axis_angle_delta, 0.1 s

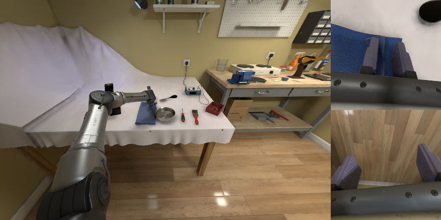R 561 -194 235, 0 0 -100, 0 -100 0, 94. L 364 893 34, 22 67 -71, 95 -32 0, 26. Base. Head 70 34. Camera 190 83 510, 28 78 -56, 94 -34 0

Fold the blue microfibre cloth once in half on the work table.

right position: 0.0 0.0 0.0
left position: 0.2 0.0 0.2
base: 0.0 0.0 0.0
